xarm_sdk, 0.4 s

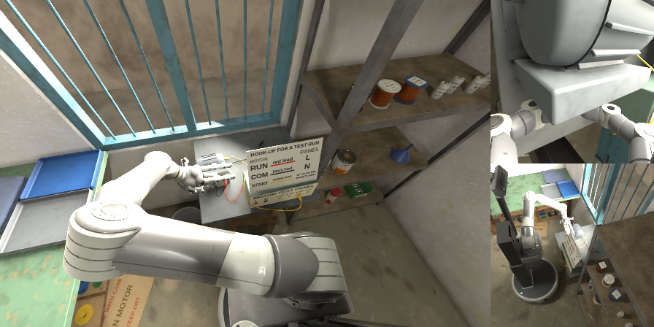R 470 238 76, 9 -58 -81, 13 -80 58, 18, tips 0 -21 158, 30 125 156, 0 20 161, -30 126 156. Base. Camera 12 147 869, 58 -8 -81, -13 -99 0
arm.set_servo_cartesian([470.5, 237.7, 76.0, 144.2, 0.2, 9.0])
arm.set_gripper_position(99)
arm.move_thumb(0.0, -21.3, 158.0)
arm.move_index(30.3, 125.5, 155.9)
arm.move_middle(0.0, 19.7, 160.8)
arm.move_ring(-30.3, 125.7, 156.1)
base.move(0.0, 0.0, 0.0)

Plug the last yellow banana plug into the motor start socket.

arm.set_servo_cartesian([468.5, 240.6, 79.7, 144.1, 0.3, 8.9])
arm.set_gripper_position(106)
arm.move_thumb(0.0, -22.0, 158.1)
arm.move_index(30.3, 125.0, 156.4)
arm.move_middle(0.0, 20.5, 160.0)
arm.move_ring(-30.3, 125.5, 156.0)
base.move(0.1, 0.0, 0.0)
